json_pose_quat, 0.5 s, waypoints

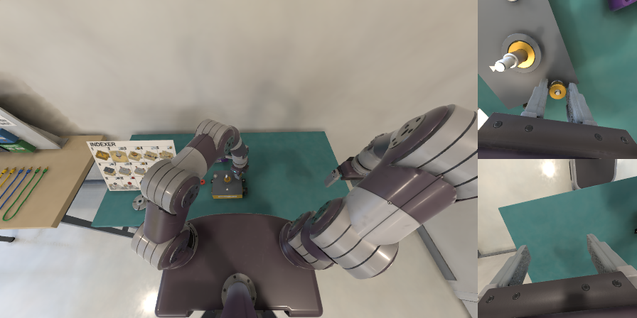R 267 -393 305, 0 0 -100, 0 100 0, 94. L 422 -6 82, 1 0 -100, 84 -54 0, 33. Base. Head 0 57. Camera 12 -2 868, 54 0 -84, 0 -100 0
{"right": {"position": [0.267, -0.393, 0.305], "rotation": [0.002, 0.000, 1.000, 0.001], "gripper": 0.094}, "left": {"position": [0.422, -0.006, 0.082], "rotation": [0.000, -0.877, -0.481, -0.004], "gripper": 0.033}, "base": [0.000, 0.000, 0.000], "head": [-0.002, 0.995]}

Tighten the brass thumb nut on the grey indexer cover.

{"right": {"rotation": [-0.001, 0.000, 1.000, 0.000]}, "left": {"rotation": [0.001, -0.456, -0.890, -0.003]}, "head": [-0.001, 0.992]}
